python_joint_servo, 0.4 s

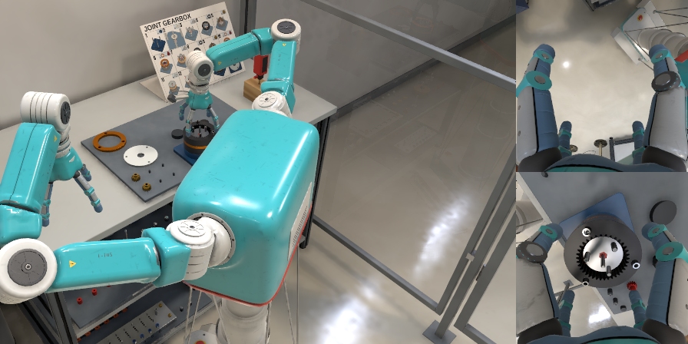R joints 75 102 -71 134 -79 79 -35, 317 -377 988, 2 1 -100, -11 -99 -1, 115, tips 0 -64 123, 65 0 123, 0 64 123, -65 0 124. L joints 97 76 -46 115 -54 115 -16, 321 270 1205, 0 0 -100, 0 -100 0, 126, tips 0 73 123, 73 0 123, 0 -73 123, -73 0 123. Torso joints 431. Base. Camera -266 888 1947, 21 -74 -64, -94 -33 6
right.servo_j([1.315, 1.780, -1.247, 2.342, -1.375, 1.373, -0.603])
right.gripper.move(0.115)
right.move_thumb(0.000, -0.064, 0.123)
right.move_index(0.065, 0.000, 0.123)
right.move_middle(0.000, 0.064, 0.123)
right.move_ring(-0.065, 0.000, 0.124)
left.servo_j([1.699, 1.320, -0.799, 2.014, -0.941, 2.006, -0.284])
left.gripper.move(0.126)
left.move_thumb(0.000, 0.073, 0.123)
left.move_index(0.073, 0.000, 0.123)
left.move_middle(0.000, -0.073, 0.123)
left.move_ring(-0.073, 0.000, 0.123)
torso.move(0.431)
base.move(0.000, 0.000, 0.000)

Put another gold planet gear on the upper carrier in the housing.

right.servo_j([1.465, 1.470, -1.252, 2.223, -1.361, 1.489, -0.164])
right.gripper.move(0.084)
right.move_thumb(0.000, -0.052, 0.123)
right.move_index(0.044, 0.000, 0.123)
right.move_middle(0.000, 0.044, 0.123)
right.move_ring(-0.045, 0.000, 0.123)
left.servo_j([1.699, 1.321, -0.798, 2.016, -0.940, 2.006, -0.284])
